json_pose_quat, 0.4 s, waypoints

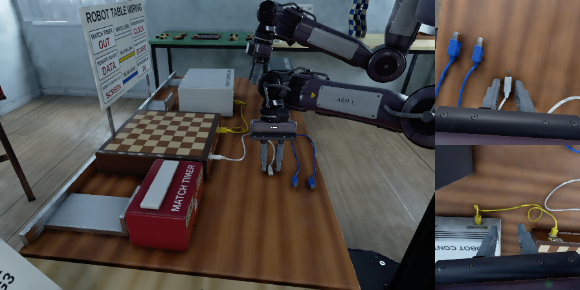R 471 -335 933, 20 4 -98, -20 98 0, 34. L 407 -11 799, -3 31 -95, 100 10 0, 26. Base. Camera 459 613 1216, 12 -86 -50, -99 -14 -1
{"right": {"position": [0.471, -0.335, 0.933], "rotation": [0.101, -0.100, 0.990, 0.009], "gripper": 0.034}, "left": {"position": [0.407, -0.011, 0.799], "rotation": [0.115, -0.663, -0.733, -0.105], "gripper": 0.026}, "base": [0.000, 0.000, 0.000]}

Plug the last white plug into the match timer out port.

{"left": {"position": [0.406, -0.011, 0.796], "gripper": 0.000}}
